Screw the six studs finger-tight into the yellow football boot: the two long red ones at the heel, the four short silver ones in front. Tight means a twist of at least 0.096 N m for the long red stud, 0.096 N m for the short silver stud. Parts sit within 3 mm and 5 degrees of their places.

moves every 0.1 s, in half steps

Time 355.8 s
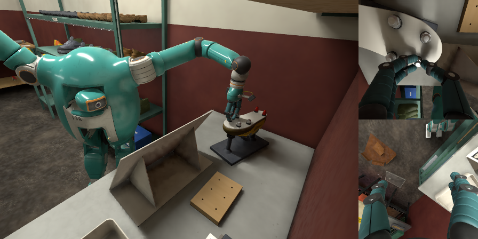C530 R333534359500600500600500508126t500425646i512574647m488574647e303495425 L564601430500600500433500426006t500513645i512491645m488490645e528538495

L501500502500558500500t500480490i500513495m500514494
L501500502500556500500m500515494
L501500502500556500500e500510503
L501500502500556500500i500513494
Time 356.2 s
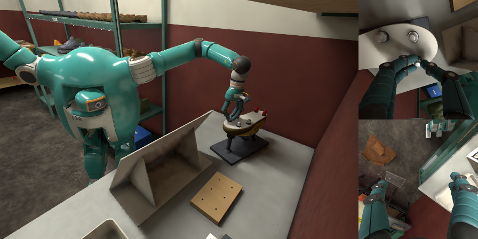C530 R333534359500600500600500508126t500425646i512574647m488574647e303496424 L564601430500600501406501467005t500512644i512491645m488490645e528539495

L501500502500556500500
L501502502500558500500
L503502500500558503500e503510500
L503500500500558503500
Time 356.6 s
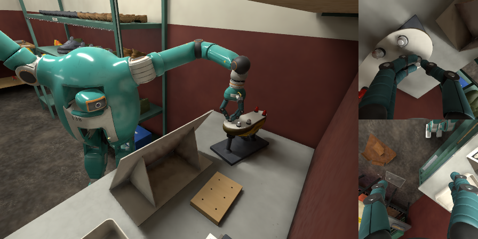C530 R333534359500600500600500508126t500425646i512574647m488574647e303496424 L564601430500600500400500510005t500513644i512491645m488491645e528541496

L502500499500558500500
L502500499500558500500
L502500499500556500500e503508500
L502500499498542501500
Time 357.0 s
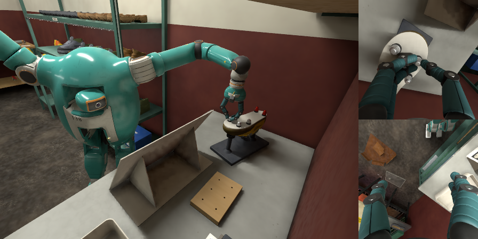C530 R333534359500600500600500508126t500425646i512574647m488574647e303496424 L564601431501600501414500551005t500513644i512490645m488492645e528542496

L502500499500486500500
Li500516493m500512494
hold
hold
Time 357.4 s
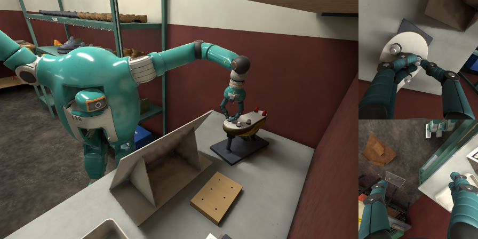C530 R333534359500600500600500508126t500425646i512574647m488574647e303495424 L564601431501600501411501545005t500513644i512490645m488491645e528541496

hold
L502498499t500486494i500510496m500508496
L502492499t500497499i500502499m500502499
L502480499t500501500i500499500m500499500
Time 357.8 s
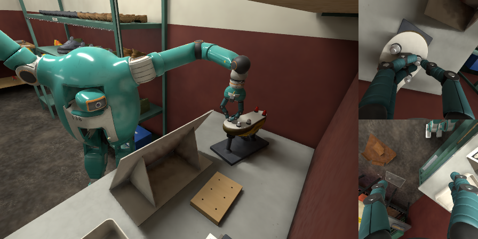C530 R333534359500600500600500508126t500425646i512574647m488574647e303495424 L564601431501600501411500546006t500513645i512490646m488491645e528541496

L502464499t500502500i500498500m500497500
L500450500t500504500i500495500m500495500
L498436501t500508501i500491501m500489501
L501420502i500491501e504494492
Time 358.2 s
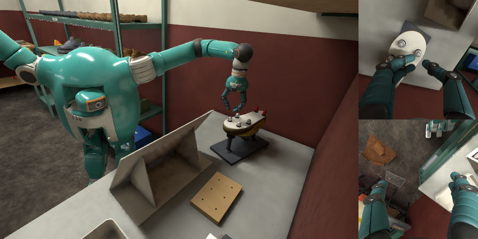C530 R333534359500600500600500508126t500425646i512574647m488574647e303495425 L564588431501600501411501545016t500518645i512484646m488485646e528539496

L504410505t500505501m500492501
L505420509t500503500e497474490
L507440512e494470492
L513468515
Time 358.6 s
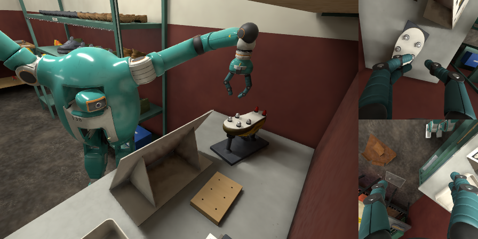C530 R333534359500600500600500508126t500425646i512574647m488574647e303496424 L565572433501600500411501545025t500522645i512480646m488479646e527535494

L516490516
L512500511
hold
hold
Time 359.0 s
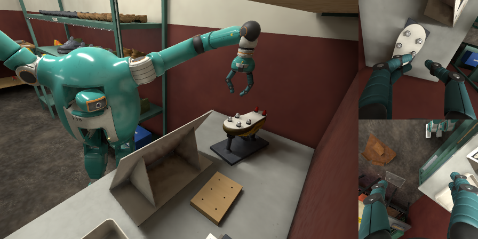C530 R333534359500600500600500508126t500425646i512574647m488574647e303496424 L567572435501600501411500545026t500522645i512479646m488479646e527534494

hold
hold
hold
hold
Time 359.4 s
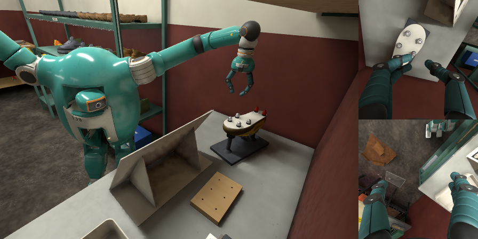C530 R333534359500600500600500508126t500425646i512574647m488574647e303496424 L567572435501600501411500545026t500522645i512479646m488479646e527534494

hold
hold
hold
hold
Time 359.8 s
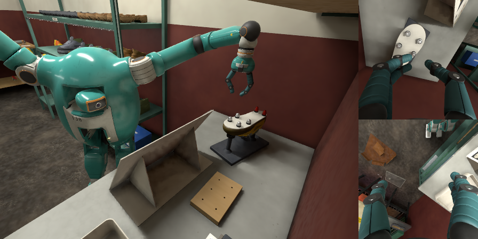C530 R333534359500600500600500508126t500425646i512574647m488574647e303496424 L567572435501600501411500545026t500522645i512479646m488479646e527534494

done
